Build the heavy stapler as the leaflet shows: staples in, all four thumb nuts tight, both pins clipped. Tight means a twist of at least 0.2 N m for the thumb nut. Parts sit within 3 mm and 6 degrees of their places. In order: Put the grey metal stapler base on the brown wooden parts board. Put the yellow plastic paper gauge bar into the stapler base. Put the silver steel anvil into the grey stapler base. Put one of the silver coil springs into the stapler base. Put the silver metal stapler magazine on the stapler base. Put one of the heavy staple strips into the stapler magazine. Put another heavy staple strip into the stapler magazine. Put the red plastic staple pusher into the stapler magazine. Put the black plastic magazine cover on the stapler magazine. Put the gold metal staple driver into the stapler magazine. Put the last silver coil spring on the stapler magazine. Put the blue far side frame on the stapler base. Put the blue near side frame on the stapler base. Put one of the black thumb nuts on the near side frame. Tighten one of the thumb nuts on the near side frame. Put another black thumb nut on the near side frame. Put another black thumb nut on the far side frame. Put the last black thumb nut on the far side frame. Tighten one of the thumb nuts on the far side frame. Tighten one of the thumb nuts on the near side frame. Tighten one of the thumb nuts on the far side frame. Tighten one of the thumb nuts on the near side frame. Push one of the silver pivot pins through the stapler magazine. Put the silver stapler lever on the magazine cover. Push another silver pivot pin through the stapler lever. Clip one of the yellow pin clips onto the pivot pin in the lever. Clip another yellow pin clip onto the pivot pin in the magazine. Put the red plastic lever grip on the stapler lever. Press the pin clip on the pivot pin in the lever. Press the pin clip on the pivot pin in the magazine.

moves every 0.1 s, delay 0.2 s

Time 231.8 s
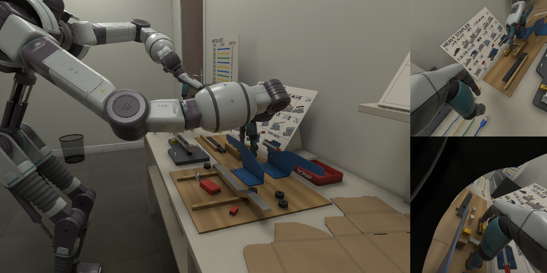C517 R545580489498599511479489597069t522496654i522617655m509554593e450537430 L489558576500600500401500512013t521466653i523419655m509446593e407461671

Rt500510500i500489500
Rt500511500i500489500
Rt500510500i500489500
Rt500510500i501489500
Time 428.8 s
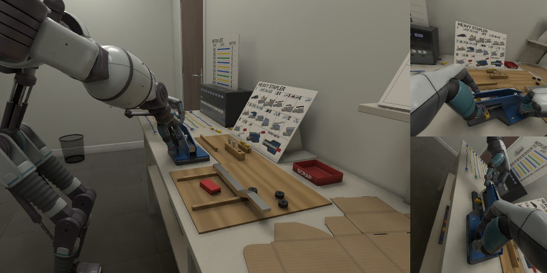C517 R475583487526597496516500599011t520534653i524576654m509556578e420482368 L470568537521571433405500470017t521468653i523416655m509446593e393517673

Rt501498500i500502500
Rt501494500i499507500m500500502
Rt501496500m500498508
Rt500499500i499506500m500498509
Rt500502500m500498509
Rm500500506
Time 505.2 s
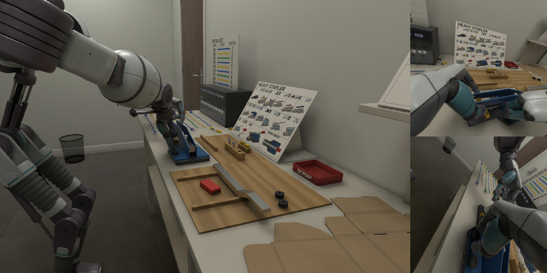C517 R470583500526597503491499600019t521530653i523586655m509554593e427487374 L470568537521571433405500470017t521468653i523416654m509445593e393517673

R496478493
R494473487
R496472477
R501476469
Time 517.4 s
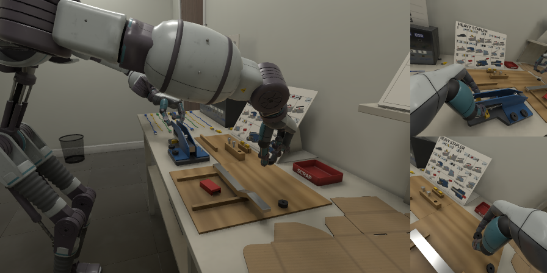C517 R549567425487598516579500562009t522537653i523578655m509556579e431482377 L470568537521571433405500470017t521468653i523416654m509445593e393516673

R483498527501482500500e507501506
R483499528500481501500
R483498529500481501500
R483498529500482501500
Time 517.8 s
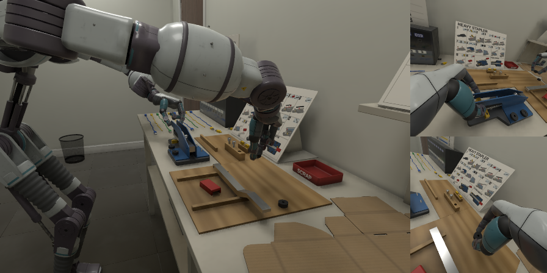C517 R542566436484598513561500579009t522537653i523578655m509556579e433483378 L469568537521571433405500470017t521468653i523416654m509445593e393516673

R482499528501482501500
R482499528501482501500e511500510
R482499528500482501500
R484497529500482500500
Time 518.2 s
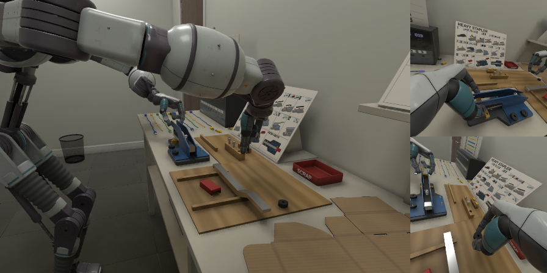C517 R535565448481598508538500592009t522537653i523578655m509556579e437484382 L470568537521571433405500470017t521468653i523416654m509445593e393516673

R484496529500482500500
R482498528500482501500e512499514
R482498528500482501500
R482498528500482501500
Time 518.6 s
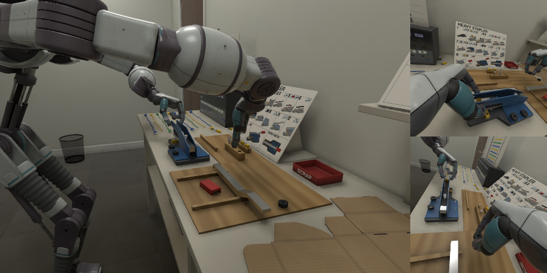C517 R528565459480598503514500599009t522537653i523578655m509556579e441484386 L470568537521571433405500470017t521468653i523416654m509445593e393517673

R481500528500482501500
R481499528500482501500e513499516
R483498528500482500500
R483498528500482500500
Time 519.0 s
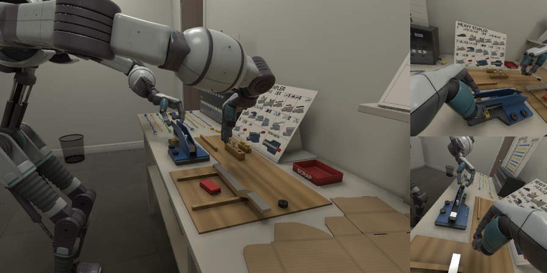C517 R520564470480598498488500599009t522537653i523578655m509556579e445484391 L470569537521571433405500470017t521468653i523416654m509445593e393516673

R482498528500482501500
R482497527500482501500e514498519
R482496527500482501500
R482496527500482500500
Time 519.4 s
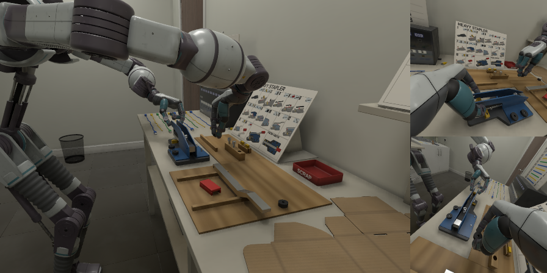C517 R513563481481598493464500593009t522537653i523578655m509556579e451484398 L470568537521571433405500470017t521468653i523416654m509445593e393516673

R483496527500482500500
R483498527500482500500e513497523
R482502527500484501500
R483505526500486501500
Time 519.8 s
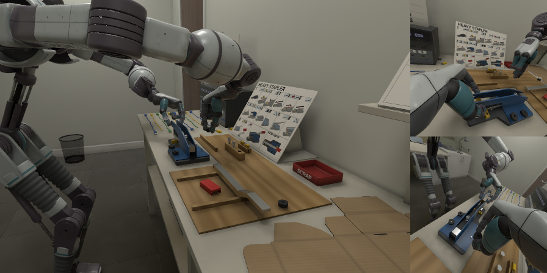C517 R507562492484598488441500581009t522537653i523578655m509556579e456484405 L470568537521571433405500470017t521468653i523416654m509445593e393516673

R485511522499491501500t500507499
R489512519
R490514516500500500500e504504508
R490516515
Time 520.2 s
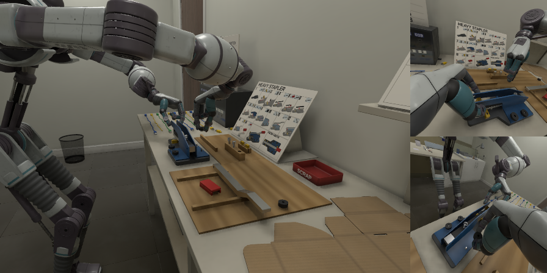C517 R500564502485598485428500570009t522537653i523578655m509556579e460485414 L470568537521571433405500470017t521468653i523416654m509445593e393516673

R491516514
R492516514
R494514510
R496511506
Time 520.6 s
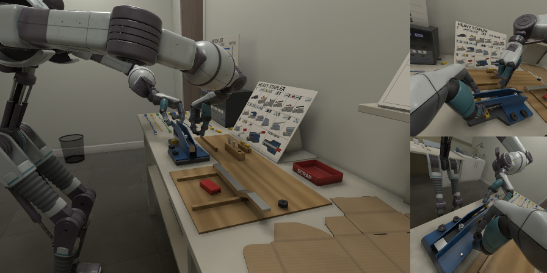C517 R497571508485598485429500570009t522537653i523578655m509556579e462487417 L470568537521571433405500470017t521468653i523416654m509445593e393516673

R498510502
R499510500
R500509500e501501501
R501508500
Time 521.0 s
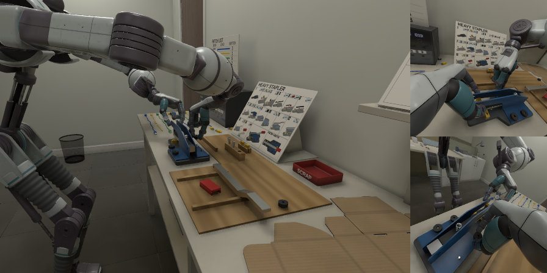C517 R495576511485598485429500570009t522537653i523578655m509556579e462490419 L470568537521571433405500470017t521468653i523416654m509445593e393516673

R500506500
R500504500
hold
R500501500
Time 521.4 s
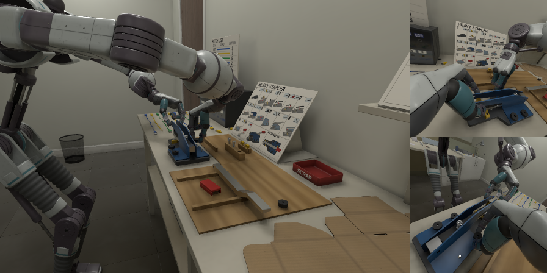C517 R495579511485598485429500570009t522537653i523578655m509556579e463491419 L470568537521571433405500470017t521468653i523416654m509445593e393517673

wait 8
R500500499
hold
R500501498
R500501498
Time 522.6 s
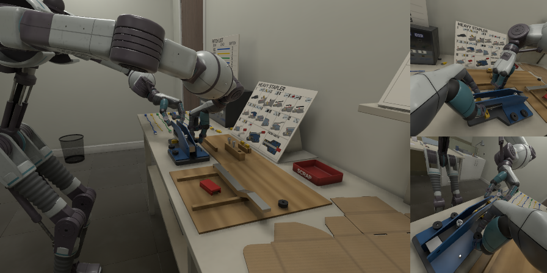C517 R495579510485598485429500570009t522537653i523578655m509556579e463492419 L470568537521571433405500470017t521468653i523416654m509445593e393517673

R500502498
R500502499
R500503499
R500503500
